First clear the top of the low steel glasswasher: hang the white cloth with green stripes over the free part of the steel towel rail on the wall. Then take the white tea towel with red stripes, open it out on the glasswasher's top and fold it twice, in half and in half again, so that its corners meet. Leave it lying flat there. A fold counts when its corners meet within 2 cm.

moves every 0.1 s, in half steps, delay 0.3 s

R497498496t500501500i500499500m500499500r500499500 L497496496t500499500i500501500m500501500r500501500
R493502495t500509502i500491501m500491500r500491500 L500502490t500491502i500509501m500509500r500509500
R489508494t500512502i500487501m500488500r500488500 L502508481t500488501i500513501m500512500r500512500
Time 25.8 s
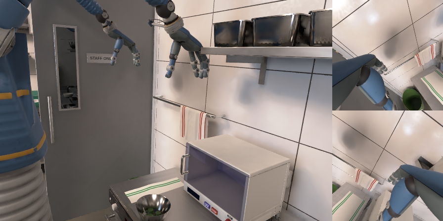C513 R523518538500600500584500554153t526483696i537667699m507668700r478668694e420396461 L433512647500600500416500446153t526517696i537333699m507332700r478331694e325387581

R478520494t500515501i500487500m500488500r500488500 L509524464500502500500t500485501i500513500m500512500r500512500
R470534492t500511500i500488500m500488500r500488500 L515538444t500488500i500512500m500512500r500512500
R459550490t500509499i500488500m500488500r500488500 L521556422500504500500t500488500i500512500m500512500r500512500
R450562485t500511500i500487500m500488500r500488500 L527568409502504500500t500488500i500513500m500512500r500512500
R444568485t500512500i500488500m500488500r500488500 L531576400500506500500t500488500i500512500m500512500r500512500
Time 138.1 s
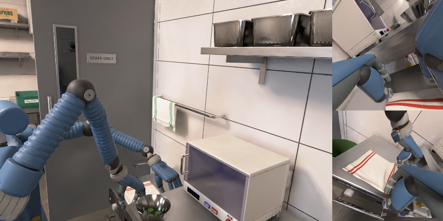C513 R456705537487599493588515544028t526548698i537601700m507602700r478603694e414536479 L513704554520597484425526561028t527452698i537399700m507398699r478397693e377619614

R500480498500498500500 L498476498
R500472498502496498500t500493500i500507500m500506500r500506500 L495464503500502500500t499509500i500493500m500494501r500494500
R499466496505490495500t500485500i500515500m500515500r500514500 L491456508t500513499i500485500m500485500r500486500
R501466496511482492500t500480500i500519500m500517500r500520500 L487458515502504502500t501516499i500480500m500482500r500485500
R504468497516474489500m500514500r500514500e599506401 L480466524503506504500m500486500r500486500
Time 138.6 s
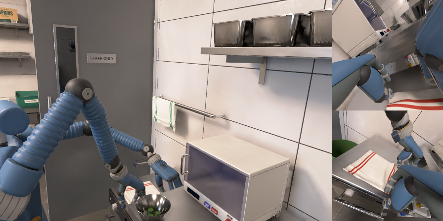C513 R456702537487599493588515545031t526547698i537604700m507603700r478604694e412534479 L513701554520597484426526562035t526457699i537397700m507397699r478396693e377617615

R506470499520470488500e614520386 L478470531505508505500
R506472499520466486500e617534381 L473474536503508505500
R508472498522466486500e616546375 L471474538503510505500
R506472501522464486500e608554377 L471474538503510505500
R508472498522464487500e596560379 L471474540505510507500
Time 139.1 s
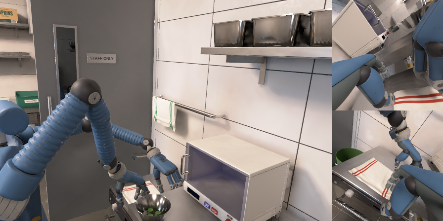C513 R458695537498600503578500563070t526527698i537623700m507623700r478623694e430535456 L509694560518597486428523566070t526473698i537377700m507377700r478377693e374612618

R508472500522464487500 L471474538505508507500
R510472498522466487500 L471474538505508507500
R510472498524466485500 L471474538503508505500
R510472498524466485500 L471476540504508507500
R508474498524464485500 L471474540504508507500
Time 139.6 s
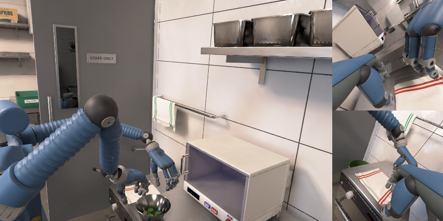C513 R460688538507598520556479580070t526527698i537623700m507623700r478623694e449546428 L503688569513598488432518571070t526473698i537377700m507377700r478377693e371609621

R508474500522466487500 L471476536505508507500
R508478498520468488500 L474478534505508505500
R508480498516474491500 L477482529503506505500
R508486498513482493500 L482486522503504504500
R504490499509490496500 L487490515
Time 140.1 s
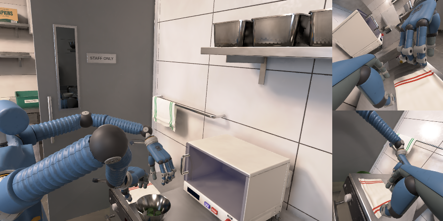C513 R463682539511591540526459587070t526527698i537623700m507623700r478623694e460564402 L496683578508599491437512576070t526473698i537377700m507377700r478377693e368606623

L491494508500502502500
hold
R498496500 L498496498
hold
hold
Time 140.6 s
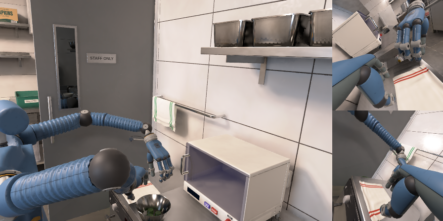C513 R464680539510589545519454587070t526527698i537623700m507623700r478623694e462573392 L494682581507599491438511578070t526473698i537377700m507377700r478377693e368605624

hold
hold
R496496503 L495498503
hold
R496496503
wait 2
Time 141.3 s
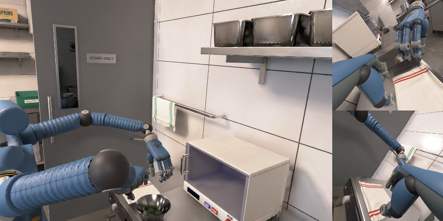C513 R464680540510589545519454586070t526527698i537623700m507623700r478623694e462573392 L494682581506599491438511578070t526473698i537377700m507377700r478377693e368605624

R495498505498496498500 L496498501502500500500
R494500509496492499500 L496500501502502500500e512518489
R491502518489484498500 L494502501502504500500e514520489
R489506525485480499500 L494504501502504502500e520524486
R484506534481474498500 L492508502505506503500e521520482
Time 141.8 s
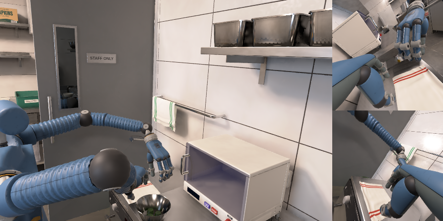C513 R464681541510589544517455587070t526527698i537623700m507623700r478623694e462572394 L494682581506599492438510578070t526473698i537377700m507377700r478377693e368605624

R481510538479470496500 L492510502505506503500e522516479
R480510543479466496500 L492512500505508503500
R480512543479466496500 L492510502505508503500
R480510543479468496500 L494510499505508503500
R480512541479468496500 L492512500505508503500
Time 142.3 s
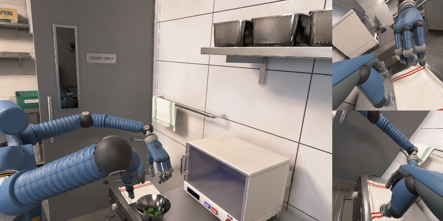C513 R460684547503595531497469595070t526527698i537623700m507623700r478623694e463566407 L493685582504600494442507581070t526473698i537377700m507377700r478377693e370607622

R480512541481468496500 L492510502505508503500
R480514543481468496500 L492510502504506501500
R480514543481468496500 L492512500505506503500
R482516540481470496500 L492516502507506503500
R482524534485474495500 L492524502505506503500
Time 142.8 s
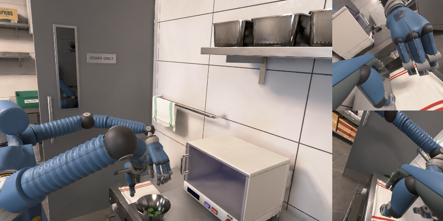C513 R456688556499599513470487594070t526527698i537623700m507623700r478623694e464566427 L492688582502600497447503585070t526473698i537377700m507377700r478377693e372608619

R485536525489480496500 L494534501504506501500
R489544516493488497500 L494542499
R494544509 L496544499
R496536503500498498500 L498534498
R498524500 L498524498
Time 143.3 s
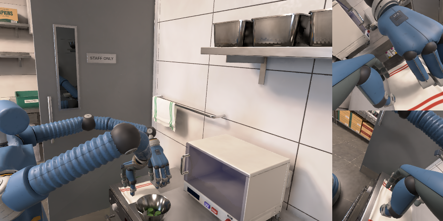C513 R453695562500600500451500587070t526527698i537623700m507623700r478623694e464571445 L491695583500600501451500587070t526473698i537377700m507377700r478377693e375611617

R498512500 L498512498
R498502500502502500500
R498498498
hold
hold
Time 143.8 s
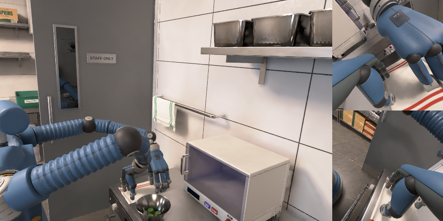C513 R453701563500600499450501587070t526527698i537623700m507623700r478623694e465574448 L491701582500600501451499587070t526473698i537377700m507377700r478377693e375614617

hold
hold
hold
L497496496
hold
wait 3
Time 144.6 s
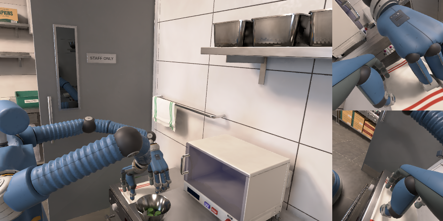C513 R453701563500600500451500587070t526527698i537623700m507623700r478623694e465574447 L491701582500600501451499587070t526473698i537377700m507377700r478377693e375614617

R500504498 L496502501
R500514498 L496512501
R500524498 L496522501
R498528500 L496528501500500502500
R498524500 L496524501
R498514498 L496516499
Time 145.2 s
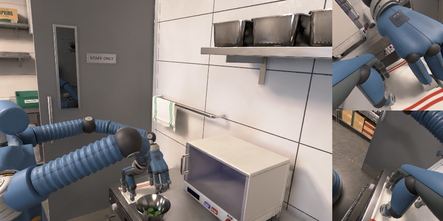C513 R453703563500600500451500587070t526527698i537623700m507623700r478623694e466575448 L491703582500600501451499587070t526473698i537377700m507377700r478377693e375615617

R499510496 L494512499500500500500
R499508496 L494510501
R497506496 L496508501m500499500
R497504496 L496506501
Ri499500500m499501500 Li501499500
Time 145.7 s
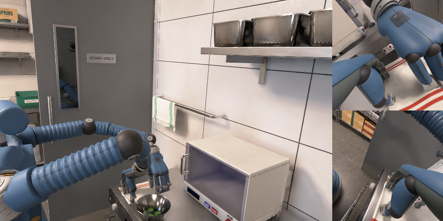C513 R453706563500600500451500587070t526527698i537623700m507622699r478623694e467577448 L491706582500600500451500587070t526473698i537378700m507378700r478377693e376617616

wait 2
L494506499
Rt501500500
hold
Rt501505500i500495500m501496500r500495500 Lt500495500i500504500m500505500r500505500
L496504499
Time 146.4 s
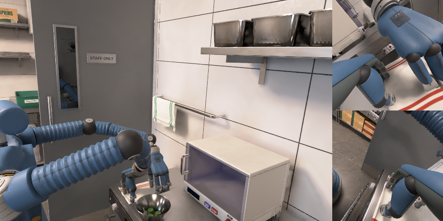C513 R453706563500600500451500587070t526527698i536623700m506623699r478623694e467577448 L491706582500600500451500587070t526473698i537377700m507377699r478377693e376617616

R498502498t500505500m500495500r500495500 Lt500495500i500505500m500505500r500505500
Rt500504500i501495500m500496500r500495500 Lt500496500i500504500m500505500r500505500
Rt500504500m500496500r500495500 Lt500496500i500504500m500505500r500505500
R497504496t500504500i500496500m500496500r500495500 Lt500496500i500504500m500505500r500505500
Rt500505500i500496500m500496500r500495500 Lt500496500i500504500m500505500r500505500
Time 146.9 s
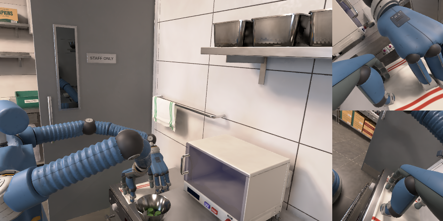C513 R453706563500600500451500587060t526531698i537617700m507617699r478617694e467577449 L491705582499600500451500587060t526469698i537382699m507383699r478383693e376617616

R497502496t500505500i500496500m500496500r500495500 Lt500496500i500504500m500505500r500505500
Rt500505500i500496500m500496500r500495500 Lt500496500i500504500m500505500r500505500
R498504498t500505500i500496500m500496500r500495500 Lt500495500i500504500m500505500r500505500
Rt500505499i500496500m500496500r500495500 Lt500495500i500504500m500505500r500505500
Rt500505499i500496500m500496500r500495500 Lt500495500i500504500m500505500r500504500
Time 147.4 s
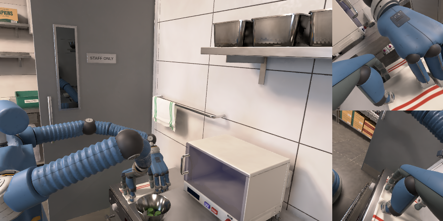C513 R453705563500600500451500587048t526537698i537611699m507611699r478609694e466577449 L491705582499600500451499587049t526464698i537388699m507392699r478392693e376617616

R497502496t500505500i500496500m500496500r500495500 Lt500495500i500503500m500505500r500504500
Ri500496500m500496500r500495500 Lt500495500i500503500m500505500r500504500
Rt500503500i500496500m500496500r500495500 Lt500494500i500503501m500505500r500504500
R498504498t500504500i500496500m500496500r500495500 Lt500494500i500503501m500505500r500504500
Rt501505500i500496500m500496500r500495500 Lt500494500i500504500m500505500r500504500
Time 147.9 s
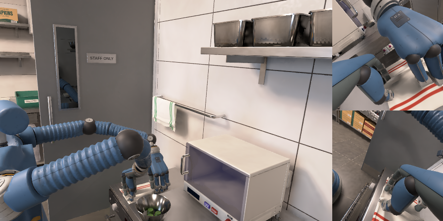C513 R453706563500600500451500587036t526543698i537605699m507605699r478601694e467577448 L491705582499600501451499587036t526458698i537394699m507399699r478399693e376616616

Ri500496500m500496500r500495500 L494504501t500494500i500506500m500505500r500504500
Rt500505500i500496500m500496500r500495500 Lt500494500i500506500m500505500r500505500
R497502496t500505500i500496500m500496500r500495500 Lt500494500i500505500m500505500r500505500
Rt500505500i500496500m500496500r500495500 Lt500494500i500506500m500505500r500505500
Rt500505500i500496500m500496500r500495500 Lt500494500i500505500m500505500r500505500
